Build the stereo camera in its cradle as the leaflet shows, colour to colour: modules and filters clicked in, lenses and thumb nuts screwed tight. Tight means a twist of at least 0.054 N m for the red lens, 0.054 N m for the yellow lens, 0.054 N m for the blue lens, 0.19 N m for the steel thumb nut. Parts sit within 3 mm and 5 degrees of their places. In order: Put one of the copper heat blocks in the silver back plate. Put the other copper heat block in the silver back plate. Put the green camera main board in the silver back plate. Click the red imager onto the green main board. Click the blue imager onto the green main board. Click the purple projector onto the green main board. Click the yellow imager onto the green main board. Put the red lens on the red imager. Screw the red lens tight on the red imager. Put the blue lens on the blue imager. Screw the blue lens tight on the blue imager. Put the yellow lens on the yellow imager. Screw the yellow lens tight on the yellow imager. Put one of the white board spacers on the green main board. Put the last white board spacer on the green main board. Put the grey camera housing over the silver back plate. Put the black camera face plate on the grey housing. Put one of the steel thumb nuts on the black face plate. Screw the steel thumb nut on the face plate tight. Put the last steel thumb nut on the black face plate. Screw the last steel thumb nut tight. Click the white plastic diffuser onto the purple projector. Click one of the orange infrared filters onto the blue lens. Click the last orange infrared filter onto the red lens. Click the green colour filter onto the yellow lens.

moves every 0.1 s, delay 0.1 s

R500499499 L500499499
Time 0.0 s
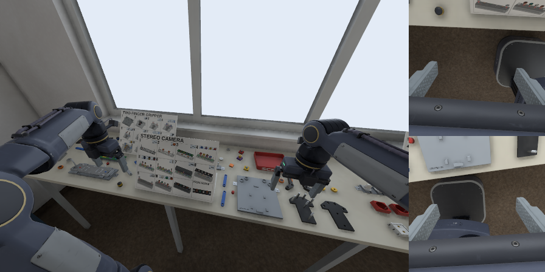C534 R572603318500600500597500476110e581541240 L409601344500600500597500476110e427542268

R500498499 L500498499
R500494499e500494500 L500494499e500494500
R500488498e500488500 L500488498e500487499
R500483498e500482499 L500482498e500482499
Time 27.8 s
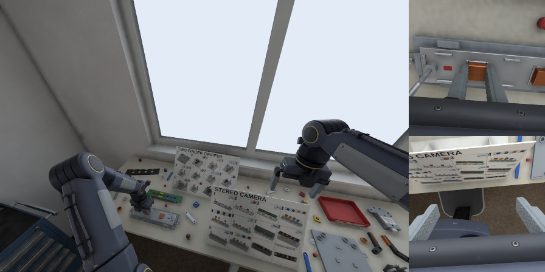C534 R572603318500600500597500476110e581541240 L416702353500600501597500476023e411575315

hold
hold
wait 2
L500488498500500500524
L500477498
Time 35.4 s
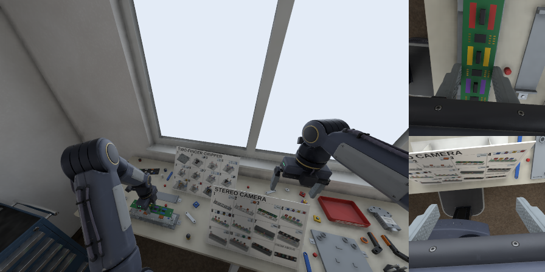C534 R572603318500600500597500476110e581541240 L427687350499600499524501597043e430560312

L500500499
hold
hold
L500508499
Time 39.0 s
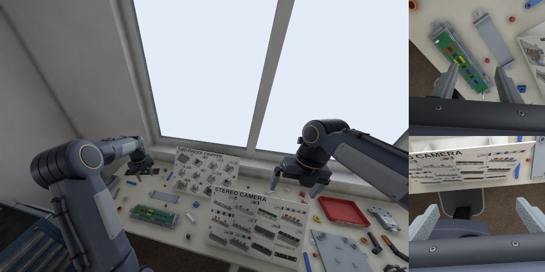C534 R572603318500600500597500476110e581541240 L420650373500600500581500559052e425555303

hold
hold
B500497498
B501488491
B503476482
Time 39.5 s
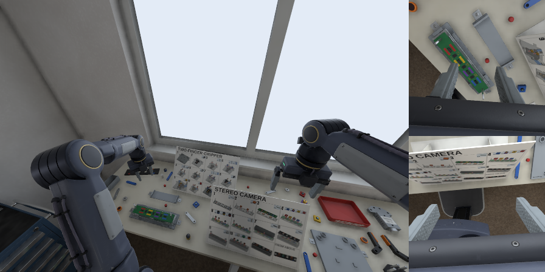C534 R573603318500600500597500476110e583541239 L421650373501600500580499559052e427555304

B504464473
L504497499 B505454465
B505445459
B505441455
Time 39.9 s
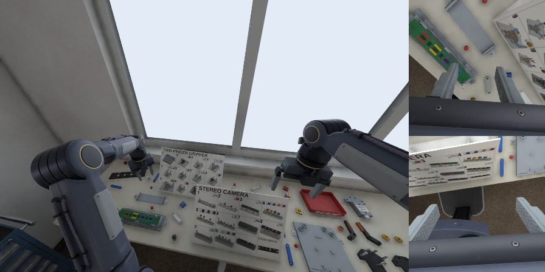C534 R573603317500600500597500476110e585541237 L421650373501600500580499559052e430555304

B505438453
B505438453
B505443457
B505447460
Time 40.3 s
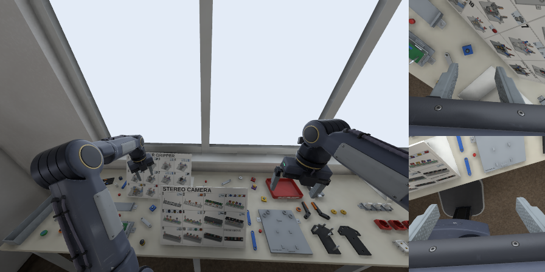C534 R572603317500600500597500476110e584541238 L420650373500600500580500559052e429555304

B505456467
B504467475
B502478483
B501491492
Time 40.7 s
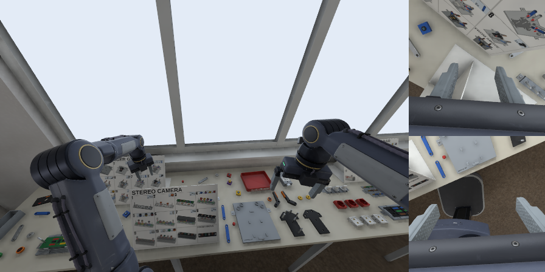C534 R572603317500600500597500476110e581541239 L420650373500600500580500560052e425555303

B503493494
B508485487
B514473476
B519463467
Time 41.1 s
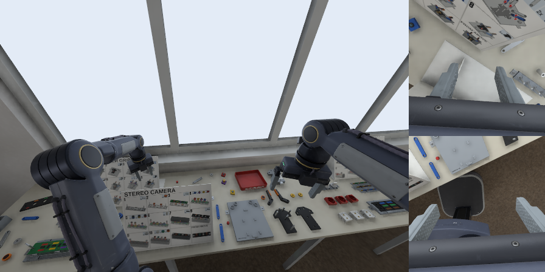C534 R573603318501600500597499476110e585541240 L421650374501600500580499560052e430555305

B522453460
B524448455
B526445452
B527443450
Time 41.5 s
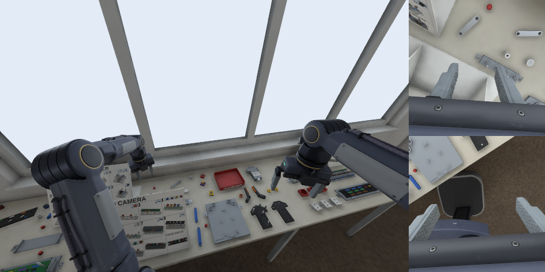C534 R573603318500600500597500476110e585541239 L421650373501600500580499559052e431555306

B525447453
B523451456
B521457462
B517465469
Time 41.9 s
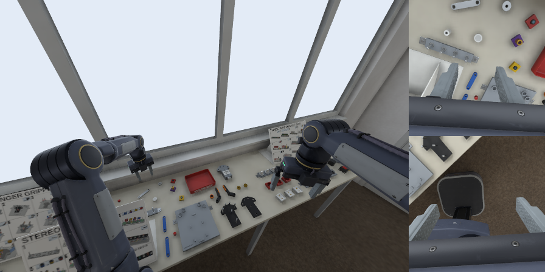C534 R572603317500600500597500476110e583541239 L420650373500600500580500559052e428555304

B511477479
B506488489
hold
hold
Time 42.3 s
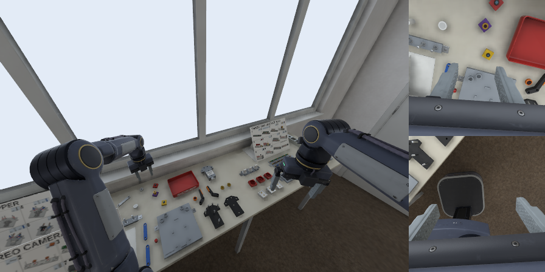C534 R572603317500600500597500476110e580541239 L420650373500600500580500559052e424555303

hold
hold
hold
hold
